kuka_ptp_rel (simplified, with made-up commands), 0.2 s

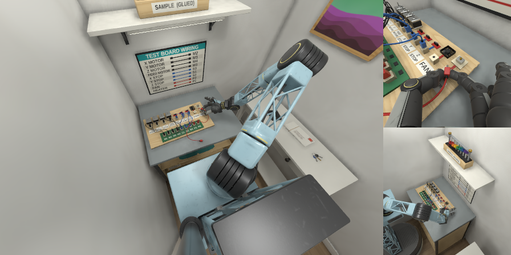R joints 61 60 26 114 -111 -35 109, 646 -188 47, 55 61 -57, 74 -67 0, 7, tips 0 -17 175, 30 114 166, 0 13 177, -30 114 166. Torso joints 613. Base. Camera 5 177 900, 50 -20 -84, -37 -93 0

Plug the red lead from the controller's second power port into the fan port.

PTP_REL {A1 -0.13, A2 -0.29, A3 0.02, A4 0.06, A5 0.05, A6 -0.07, A7 0.24}
GRIP(0.0)
SET_thumb({thumb_x 0.0, thumb_y 1.1, thumb_z -0.6})
SET_middle({middle_x 0.0, middle_y -1.7, middle_z -0.9})
